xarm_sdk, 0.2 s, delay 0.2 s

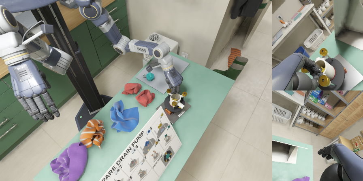R 545 -58 527, 0 0 -100, 100 0 0, 96, tips 15 -12 123, 21 106 124, 4 106 125, -13 107 122, -28 104 102. L 485 454 143, 1 1 -100, -99 -17 -1, 0, tips 11 -53 117, 23 -57 125, 7 -60 124, -10 -43 56, -22 -42 51. Base. Camera 928 83 966, -54 19 -82, 44 90 -7
right.set_servo_cartesian([544.7, -58.2, 526.8, -179.9, 0.2, 90.0])
right.set_gripper_position(850)
right.move_thumb(14.9, -12.0, 123.1)
right.move_index(21.1, 105.6, 124.2)
right.move_middle(3.9, 106.3, 125.3)
right.move_ring(-12.5, 106.7, 121.6)
right.move_little(-28.2, 104.4, 102.2)
left.set_servo_cartesian([485.5, 454.1, 143.3, -179.3, 0.7, -80.2])
left.set_gripper_position(0)
left.move_thumb(11.4, -53.0, 117.1)
left.move_index(23.0, -56.6, 124.6)
left.move_middle(6.9, -59.6, 124.2)
left.move_ring(-10.0, -43.4, 55.8)
left.move_little(-21.8, -41.6, 51.2)
base.move(0.0, 0.0, 0.0)

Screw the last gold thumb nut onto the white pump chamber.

right.set_servo_cartesian([544.0, -59.4, 527.0, -179.8, 0.2, 90.0])
left.set_servo_cartesian([483.5, 447.8, 141.5, -180.1, 0.1, -98.1])
left.move_thumb(17.5, -62.2, 113.3)
left.move_index(21.0, -43.6, 119.6)
left.move_middle(5.9, -47.6, 119.2)
left.move_ring(-10.1, -43.7, 55.5)
left.move_little(-21.3, -41.0, 51.8)
base.move(0.1, 0.2, 0.0)
